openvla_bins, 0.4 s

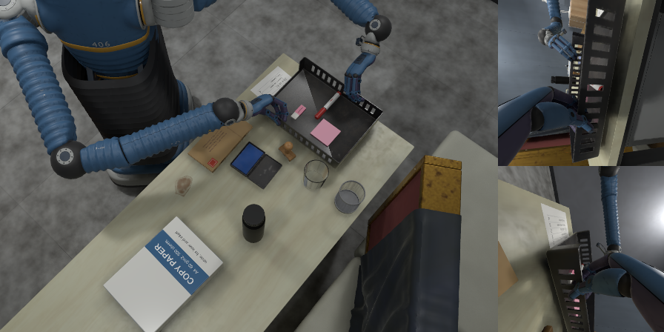R 98 -153 1598, 61 47 63, 51 -85 14, 0, tips 15 38 144, 22 52 142, 5 52 142, -11 52 138. L 386 -242 1639, 22 85 48, 83 -42 37, 0, tips 16 -40 144, 24 -55 142, 6 -53 141, -10 -52 137. Camera 1486, 0 -38 -93

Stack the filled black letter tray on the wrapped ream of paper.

128 117 102 128 128 128 0 128 128 128 128 128 128 128 128 128 128 128 128 128 118 102 128 128 128 0 128 128 128 128 128 128 128 128 128 128 128 128
